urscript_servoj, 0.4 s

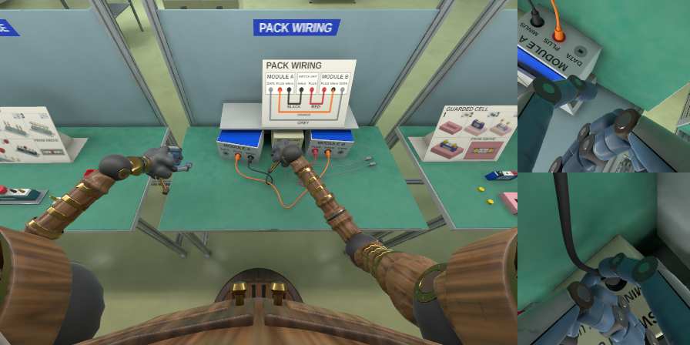R joints 44 23 -73 98 3 -69 30, 776 -117 65, 65 4 -76, 76 5 65, 0, tips 0 35 114, 12 -7 178, 0 -8 140, -11 -8 178. L joints 97 61 -108 127 54 -49 4, 615 331 205, 62 -36 -70, -60 35 -72, 0, tips 0 -35 115, 24 0 179, -1 8 139, -25 1 179. Torso joints 496. Base. Head 0 56. Camera 104 3 878, 56 0 -83, 0 -100 0
servoj([0.7689, 0.3978, -1.2669, 1.7157, 0.0474, -1.2016, 0.5282]) # right
rq_move(255) # right
set_thumb([0.000, 0.035, 0.114]) # right
set_index([0.012, -0.007, 0.178]) # right
set_middle([0.000, -0.008, 0.140]) # right
set_ring([-0.011, -0.008, 0.178]) # right
servoj([1.6907, 1.0601, -1.8794, 2.2110, 0.9347, -0.8519, 0.0668]) # left
rq_move(255) # left
set_thumb([0.000, -0.035, 0.115]) # left
set_index([0.024, 0.000, 0.179]) # left
set_middle([-0.001, 0.008, 0.139]) # left
set_ring([-0.025, 0.001, 0.179]) # left
set_torso([0.496])
set_base([0.000, 0.000, 0.0000])
set_head([0.0010, 0.9784])

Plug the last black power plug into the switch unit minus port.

servoj([0.7294, 0.4341, -1.2405, 1.6728, 0.0665, -1.1766, 0.5445]) # right
set_thumb([0.000, 0.035, 0.122]) # right
set_index([-0.001, 0.000, 0.171]) # right
set_middle([0.000, -0.016, 0.127]) # right
set_ring([0.001, 0.001, 0.172]) # right
servoj([1.6849, 1.0595, -1.8773, 2.2048, 0.9365, -0.8519, 0.0663]) # left
set_thumb([0.000, -0.035, 0.122]) # left
set_middle([0.000, 0.016, 0.127]) # left
set_ring([-0.025, 0.000, 0.179]) # left
set_base([0.000, 0.000, -0.0001])
